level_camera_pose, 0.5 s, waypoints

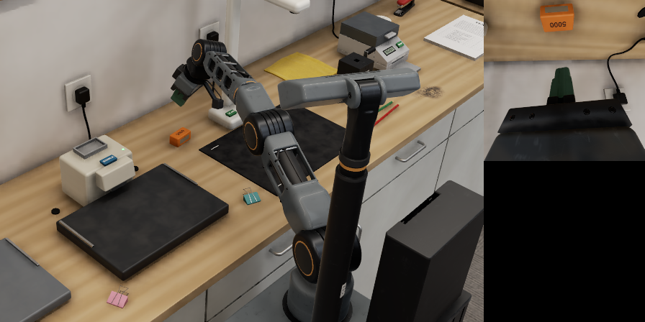R -108 1102 1806, -42 88 22, -45 1 -89, 0. Camera 1245, 3 58 81, 100 -6 0
R473775701458588522455501411000

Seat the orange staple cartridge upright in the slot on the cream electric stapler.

R476790701460588526445500416040
